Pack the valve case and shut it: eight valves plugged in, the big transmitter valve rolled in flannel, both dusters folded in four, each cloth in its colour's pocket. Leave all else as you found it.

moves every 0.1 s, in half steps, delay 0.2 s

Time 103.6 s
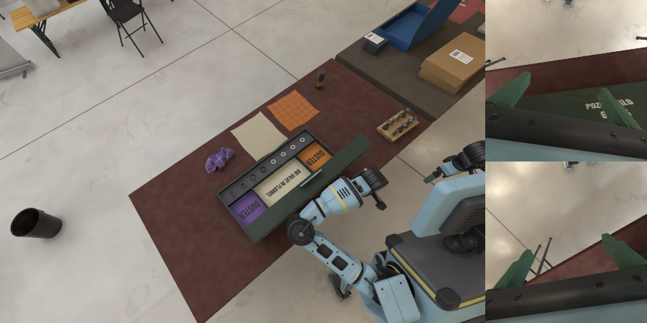C563 R690747348500600500404500472110e758727352 L596748327500600500404500472110e533718291

hold
R500496500 L500496500
R500486500e500486498 L500484500e503500507
R500470498e501470496 L500470500e505494509
R500458498502500500500e501460494 L500460500502500500500e505484507
R500450500e499456496 L500450498e507474505
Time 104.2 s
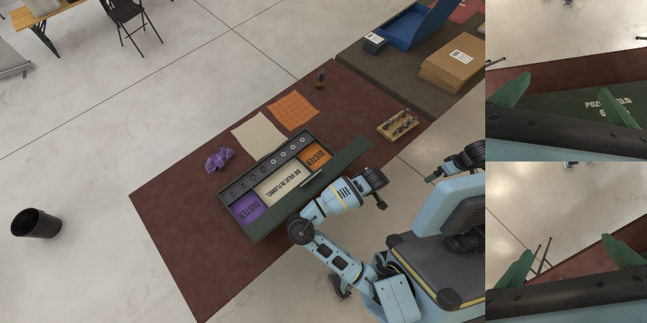C563 R690745348500600500404500472110e758726352 L596745327500600500404500472110e533718291

R500450500e499454494 L500450498e508468503
R500454500e499456494 L500456500e506466501
R500456500e501458492 L500456500e504466499
R500458500502500500500e501458492 L500458500502500500500e505464497
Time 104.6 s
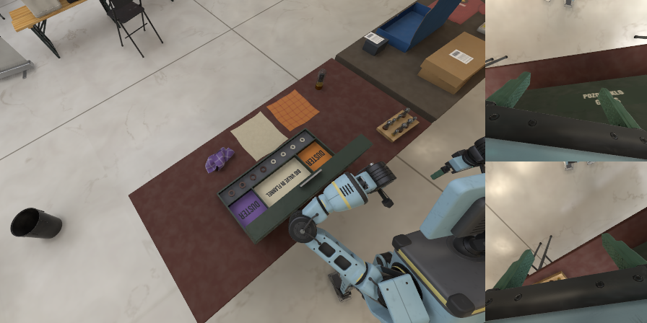C563 R690733348500600501404500472110e758714350 L596734327500600501404500472110e535711292

R500460498e501460492 L500458498e507466495
R500462498e501462492 L502460498e507464495
R500456500e500458490 L502456500e507460493
R500456500e502454488 L500458500e506458489
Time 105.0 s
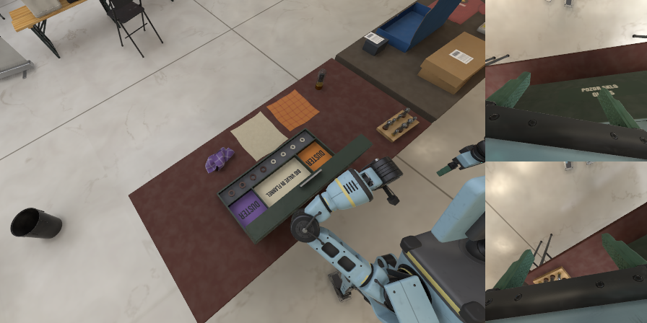C563 R690725348500600502404500472110e758707349 L596725326500600502404500472110e536705292

R500460498e502458486 L498460500e506460489
R500460498e500458486 L498460500e508462489
R500462500e500462486 L500462500e510464490
R500468502e501466484 L500468500e510470488
